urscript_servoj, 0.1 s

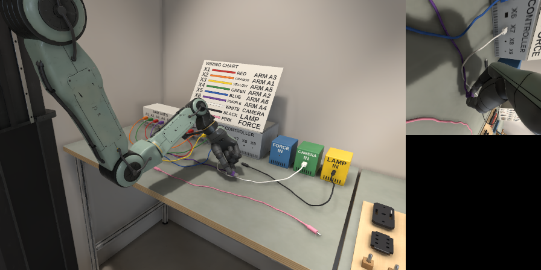R joints -67 14 100 -35 -92 -28, 410 406 40, 51 -55 -66, 41 83 -38, 1, tips 20 42 148, 22 70 150, 8 54 75, -13 52 68. Torso joints 662. Base. Camera 514 -430 493, -24 90 -36, 96 27 4
servoj([-1.1759, 0.2528, 1.7507, -0.6169, -1.6113, -0.4905])
rq_move(252)
set_thumb([0.020, 0.042, 0.148])
set_index([0.022, 0.070, 0.150])
set_middle([0.008, 0.054, 0.075])
set_ring([-0.013, 0.052, 0.068])
set_torso([0.662])
set_base([0.000, 0.000, 0.0000])

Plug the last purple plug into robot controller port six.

servoj([-1.1426, 0.3345, 1.6328, -0.6434, -1.6701, -0.4619])
rq_move(255)
set_thumb([0.021, 0.056, 0.144])
set_index([0.024, 0.053, 0.144])
set_middle([0.008, 0.054, 0.076])
set_ring([-0.013, 0.051, 0.068])
set_base([0.000, 0.000, 0.0003])
